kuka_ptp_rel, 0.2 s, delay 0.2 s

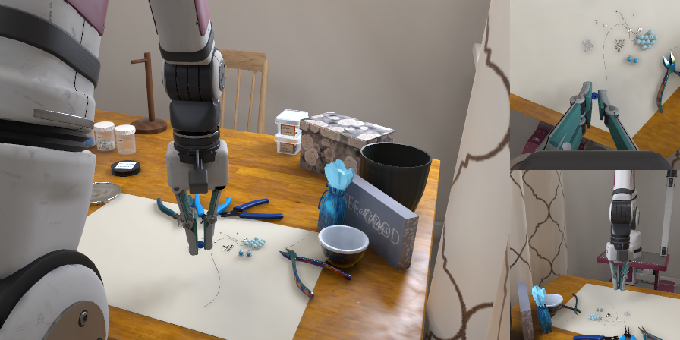R joints -7 24 5 124 -4 31 -14, 731 81 74, 1 0 -100, 48 -88 1, 9. Torso joints 305. Camera 196 -215 447, 85 34 -40, 37 -93 2

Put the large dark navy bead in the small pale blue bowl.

PTP_REL {A1 6.34, A2 2.17, A3 1.87, A4 -4.57, A5 -1.47, A6 2.16, A7 -11.66}
GRIP(6.8)
